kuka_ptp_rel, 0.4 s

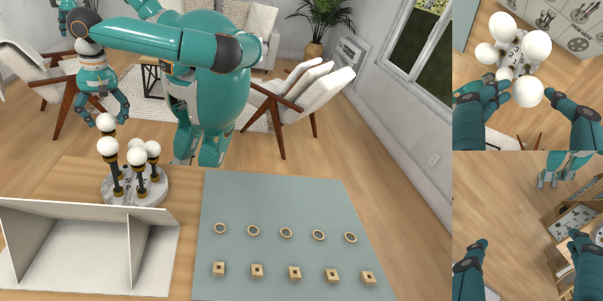R joints -20 134 45 106 131 -87 -54, 353 -305 326, 0 0 -100, 0 100 0, 126, tips 0 -75 146, 12 74 147, -12 74 147. L joints 103 47 -74 76 -78 97 26, 527 130 247, 0 0 -100, 90 -43 0, 54, tips 0 36 145, 12 -35 146, -12 -35 146. Torso joints 486. Base. Camera 833 721 646, -66 -43 -62, -60 79 10

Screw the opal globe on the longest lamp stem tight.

L: PTP_REL {A1 0.63, A2 0.44, A3 -1.27, A4 0.24, A5 0.99, A6 -1.14, A7 29.73}
L: GRIP(54.4)
